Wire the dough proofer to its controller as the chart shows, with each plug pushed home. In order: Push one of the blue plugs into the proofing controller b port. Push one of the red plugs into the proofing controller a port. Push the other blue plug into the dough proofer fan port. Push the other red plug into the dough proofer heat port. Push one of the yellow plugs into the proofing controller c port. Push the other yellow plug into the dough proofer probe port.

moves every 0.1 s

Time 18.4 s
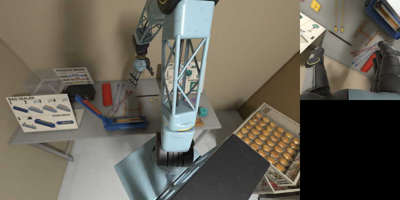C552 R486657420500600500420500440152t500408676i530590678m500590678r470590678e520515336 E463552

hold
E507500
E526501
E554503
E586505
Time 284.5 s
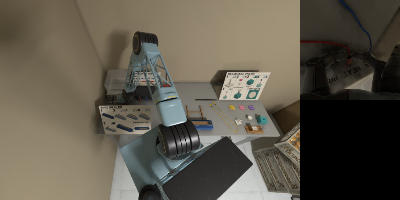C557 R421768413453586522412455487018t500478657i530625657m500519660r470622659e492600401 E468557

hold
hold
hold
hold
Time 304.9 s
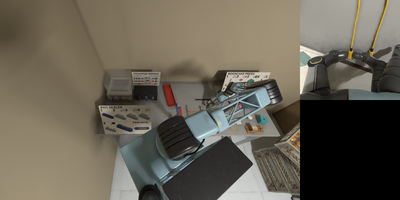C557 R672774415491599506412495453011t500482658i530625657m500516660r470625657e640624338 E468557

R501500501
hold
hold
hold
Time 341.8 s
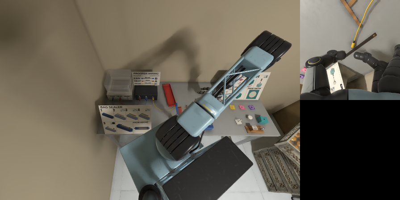C557 R648751412503600509430495571020t500477658i530625657m500520660r470624657e616579359 E468557

R497524508499508500500
R498523508500508500500
R498524508500508500500
R499523509500508500500
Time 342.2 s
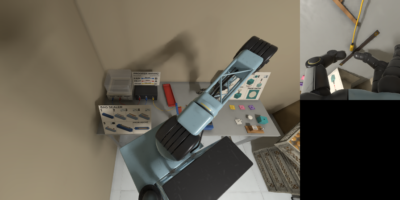C557 R647760415503600508439495579020t500477658i530625657m500520660r470624657e615588365 E468557

R499521508500506500500
R500517506500505499500
R500512504500504499500e494511511
R498509503500503500500
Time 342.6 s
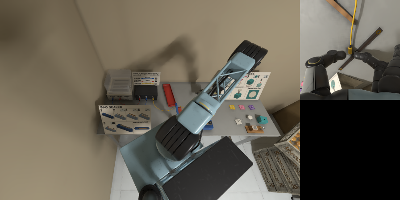C557 R647767417504600508444496583020t500477658i530624657m500520660r470624657e613595370 E468557

hold
R500502500
hold
hold
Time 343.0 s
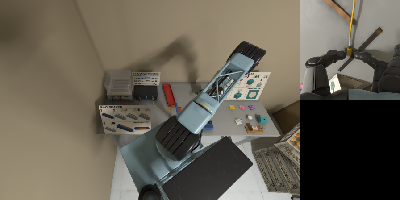C557 R647768418504600508445496583020t500477658i530625657m500520660r470624657e613596370 E468557

hold
hold
hold
R500502500t500501500m500499500
R500504499
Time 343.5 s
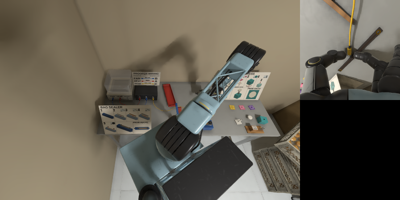C557 R647769418504600508445496583019t500478658i530625657m500520660r470624657e613596370 E468557

R500506499500499500500
R500506500
R499506501500499500500
R499506500
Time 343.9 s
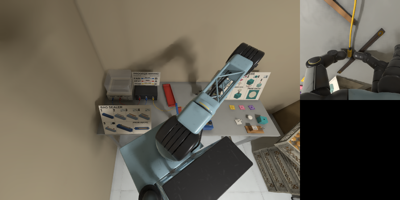C557 R647771418504600508444496583018t500478658i530625657m500520660r470624657e613599371 E468557

R500506499500499500500
R500506499
R500506500
R499506500
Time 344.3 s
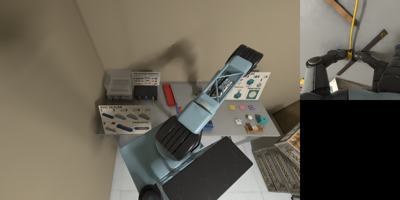C557 R647774418503600508443496582018t500478658i530625657m500520660r470624657e614601371 E468557

R499505499
hold
R500501500
R500501501
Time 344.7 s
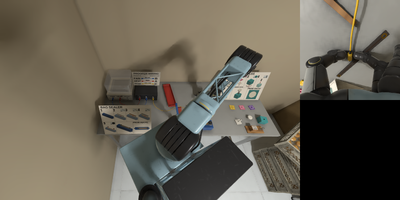C557 R647775417503600508443496582018t500478658i530625657m500520660r470624657e614602371 E468557

hold
R500502500
R500500500
hold
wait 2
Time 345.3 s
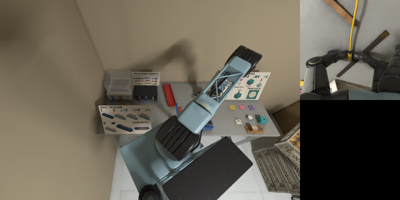C557 R647775418504600508443496582018t500479658i530625657m500519660r470624657e614602371 E468557

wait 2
Rt500502500m500497500
Rt500504500m500495500
R501500501t500504500m500495500
Rt500504500m500495500
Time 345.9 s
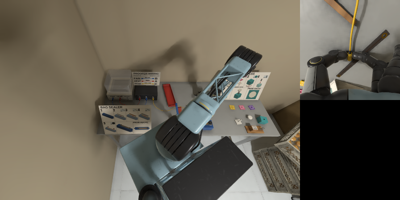C557 R647775418504600508443496582011t500482658i530625657m500516660r470624657e614602371 E468557

Rt500499500m500499500
Rt500500499i500497503m500497498r500498502
Rt500501498i500494505m500496497r500496504
Rt500503499i500493506m500495498r500494505
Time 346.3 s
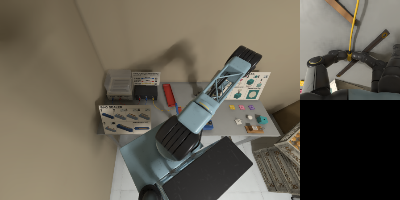C557 R647775418503600508443496582010t500481657i530621660m500514660r470622659e614603371 E468557

Ri500492506r500492506
Ri500492506r500492506
Ri500492506r500492506
Ri500492505r500493505
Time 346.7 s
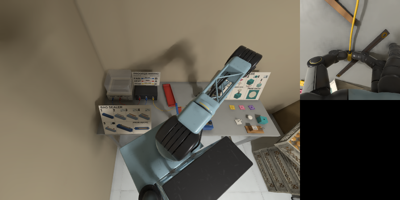C557 R647775418503600508443495582009t500482658i530614666m500514660r470612666e614602371 E468557

R500497499i500492505r500493505
R500494499i500492505r500493505
R499491500i500492505r500493504
R499490501
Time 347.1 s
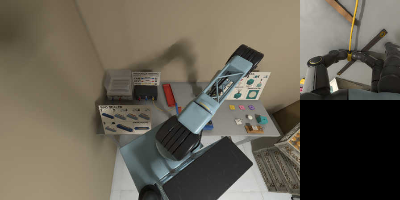C557 R647772418503600508443495582009t500482658i530605671m500514660r470604672e614601370 E468557

R499490500
R500490499
R500490499
R500491500
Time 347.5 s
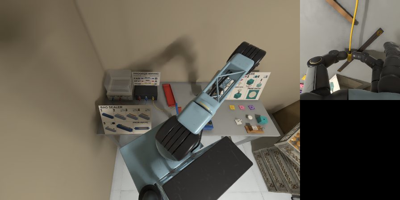C557 R647769418504600508443496582009t500482658i530604672m500514660r470602672e613597370 E468557

R499494500
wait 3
Rt500503498m500495497
Rt500505498i500497502m500492496r500498501
Rt500505497i500494503r500496502
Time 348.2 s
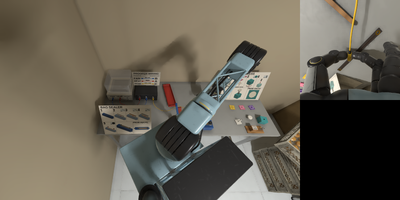C557 R647768418504600508443496582008t500482658i530602673m500514660r470601673e613596370 E468557

Rt500506498i500494503m500492496r500495503
Ri500495502r500495502
Ri500496502r500496502
Rm500491496
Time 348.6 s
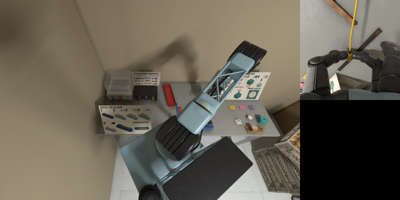C557 R647768418503600508443496582008t500483658i530596676m500514660r470596676e613596370 E468557

Rt500505497i500506497r500506497
Ri500506497
Ri500506497r500506497
Ri500506497r500506497
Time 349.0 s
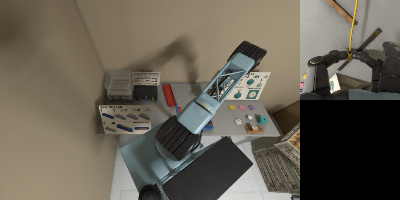C557 R647768418503600508443496582008t500483658i530602673m500514660r470602673e613596370 E468557

Ri500506497r500506497
Ri500506496r500506496
Ri500506496r500506496
Ri500506496r500506496
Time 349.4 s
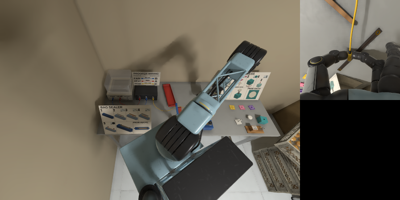C557 R647768418503600508443496582008t500483658i530609668m500514660r470609668e613596370 E468557

hold
hold
Ri500506496r500506496
hold
Ri500506496r500506496
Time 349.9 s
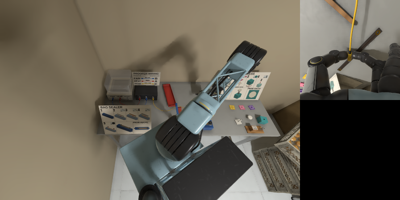C557 R647768418503600508443496582008t500483658i530618663m500514660r470618663e613596370 E468557

Ri500505496r500505496
Rr500505496
Ri500502498
Ri500502498r500503497
hold
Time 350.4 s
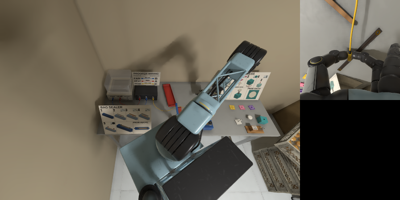C557 R647768418503600508443496582008t500483658i530618663m500514660r470623659e613596370 E468557

hold
R499494500501499500500
R497488501501499501500
R494480502501498501500
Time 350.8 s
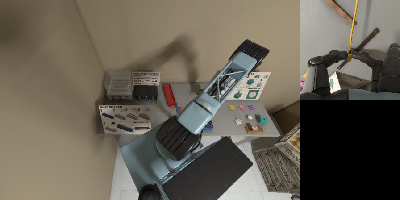C557 R646765418503600509442494582008t500483658i530618663m500514660r470624657e613594369 E468557

R490475502500498501500
R486470501501497501500
R483467500501497502500
R482467500501497502500
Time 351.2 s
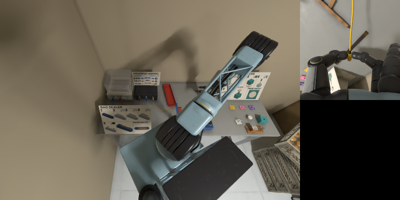C557 R641752418501599510439492579008t500483658i530618663m500514660r470624657e611583366 E468557

R481468501501497502500
R479471501501497502500
R477473499501496502500
R474475499501495502500
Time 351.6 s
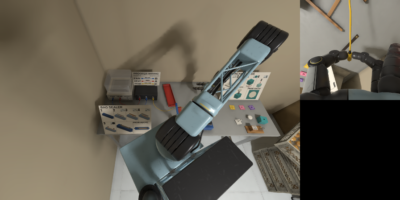C557 R632741419499599512436490576008t500483658i530618663m500514660r470624657e608572362 E468557

R472475499501495503500
R469476500502495503500
R468477499502495503500
R465478499502495503500
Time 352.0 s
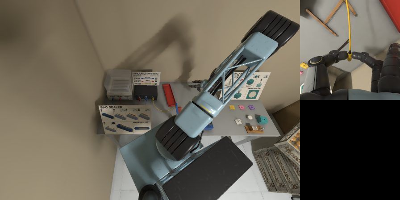C557 R619732418495599514431486571008t500483658i530618663m500514660r470624657e605562358 E468557

R464479499501495503500
R463481499501495503500
R463483499502495503500
R463486499502495503500
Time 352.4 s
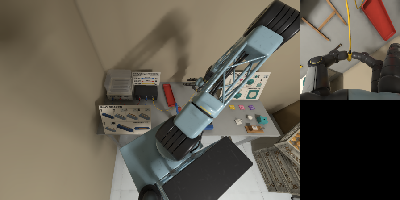C557 R605724418490598516427482565008t500483658i530618663m500514660r470624657e601554354 E468557

R463488499502495503500
R463490499502495503500
R464492498502495503500
R464495498502495503500
